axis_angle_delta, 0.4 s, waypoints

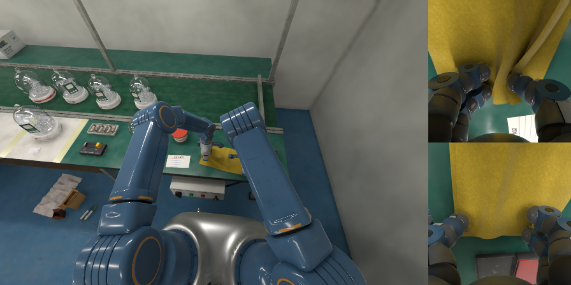R 483 -110 28, 11 0 -99, 99 0 11, 64, tips 0 -47 116, 15 39 117, -15 39 117. L 527 95 23, -6 0 -100, -100 0 6, 17, tips 0 20 114, 15 -19 116, -15 -21 116. Camera 51 7 849, 56 6 -83, 10 -99 0

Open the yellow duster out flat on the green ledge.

right position: 0.1 0.0 -0.8; rotation: -0.05 1.00 0.00 4.9; gripper: 6.4; thumb: 0.0 0.0 0.1; index: 0.0 0.0 0.0; middle: 0.0 0.0 0.0
left position: 0.0 0.0 0.0; rotation: 0.13 -0.99 -0.04 0.4; gripper: 1.7; thumb: 0.0 0.0 0.0; index: 0.0 0.0 0.0; middle: 0.0 0.0 0.0
